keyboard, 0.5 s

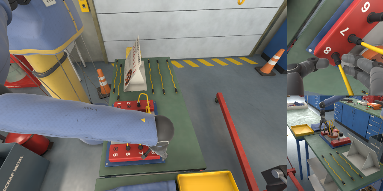R 47 722 278, 1 95 30, -66 -22 72, 30, tips 0 -26 159, 15 24 160, -15 30 160. Base. Camera 808, -1 75 66, 100 1 0

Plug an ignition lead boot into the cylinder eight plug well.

> a15 r61 s37 q7 x3 middle 0 -3 0
